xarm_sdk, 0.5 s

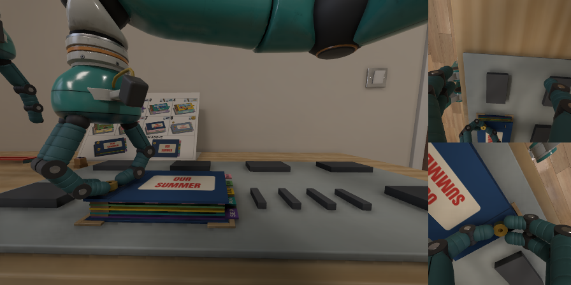R 378 142 38, 0 0 -100, -86 51 0, 12, tips 0 -16 130, 12 13 130, -12 13 131. L 416 361 143, 0 0 -100, 100 1 0, 124, tips 0 71 146, 12 -70 147, -12 -70 146. Base. Head 1 6. Camera 187 2 120, 99 2 -10, 2 -100 0
right.set_servo_cartesian([378.0, 141.9, 38.1, -179.8, 0.0, -120.4])
right.set_gripper_position(79)
right.move_thumb(0.0, -15.5, 129.9)
right.move_index(11.5, 13.2, 130.4)
right.move_middle(-11.5, 13.4, 130.9)
left.set_servo_cartesian([415.6, 360.9, 143.1, -179.7, -0.1, 90.5])
left.set_gripper_position(837)
left.move_thumb(0.0, 71.2, 145.8)
left.move_index(11.5, -70.2, 146.7)
left.move_middle(-11.5, -69.8, 146.2)
base.move(0.0, 0.0, 0.0)
head.move(1.2, 5.8)

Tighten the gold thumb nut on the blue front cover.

right.set_servo_cartesian([377.6, 143.2, 37.3, -179.9, 0.0, -95.1])
right.set_gripper_position(58)
right.move_thumb(0.0, -15.7, 128.9)
right.move_index(11.5, 10.2, 129.9)
right.move_middle(-11.5, 8.3, 130.0)
left.set_servo_cartesian([415.6, 360.9, 143.2, -179.7, -0.2, 90.4])
left.set_gripper_position(833)
left.move_thumb(0.0, 71.5, 145.9)
left.move_index(11.5, -69.6, 146.3)
left.move_middle(-11.5, -69.9, 146.1)
base.move(0.1, -0.2, 0.0)
head.move(1.3, 5.8)
